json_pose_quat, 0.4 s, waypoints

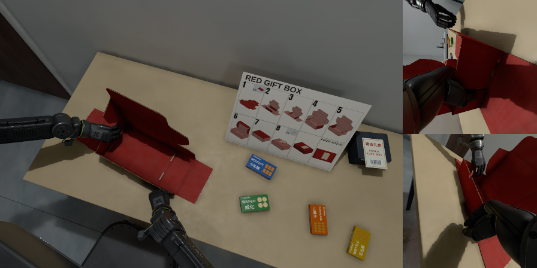R 349 -79 43, 5 5 -100, 64 77 7, 3, tips 13 31 104, 18 47 105, 4 47 105, -10 48 102, -23 49 92. L 496 214 39, 62 -2 -78, 4 100 1, 0, tips 12 -33 104, 20 -43 105, 4 -43 105, -10 -43 102, -24 -41 92. Base. Camera 287 -288 1027, 34 19 -92, 48 -88 0
{"right": {"position": [0.349, -0.079, 0.043], "rotation": [0.014, 0.340, 0.940, 0.034], "gripper": 0.003, "thumb": [0.013, 0.031, 0.104], "index": [0.018, 0.047, 0.105], "middle": [0.004, 0.047, 0.105], "ring": [-0.010, 0.048, 0.102], "little": [-0.023, 0.049, 0.092]}, "left": {"position": [0.496, 0.214, 0.039], "rotation": [0.330, 0.019, 0.944, -0.001], "gripper": 0.000, "thumb": [0.012, -0.033, 0.104], "index": [0.020, -0.043, 0.105], "middle": [0.004, -0.043, 0.105], "ring": [-0.010, -0.043, 0.102], "little": [-0.024, -0.041, 0.092]}, "base": [0.000, 0.000, 0.000]}

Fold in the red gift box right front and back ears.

{"right": {"position": [0.380, -0.087, 0.044], "rotation": [0.014, 0.340, 0.940, 0.033], "thumb": [0.012, 0.031, 0.105], "ring": [-0.011, 0.048, 0.102], "little": [-0.023, 0.049, 0.091]}, "left": {"position": [0.496, 0.213, 0.033], "rotation": [0.325, 0.017, 0.945, -0.003], "thumb": [0.019, -0.062, 0.088], "index": [0.016, -0.028, 0.097], "middle": [0.004, -0.035, 0.101], "ring": [-0.010, -0.041, 0.101], "little": [-0.023, -0.038, 0.090]}}
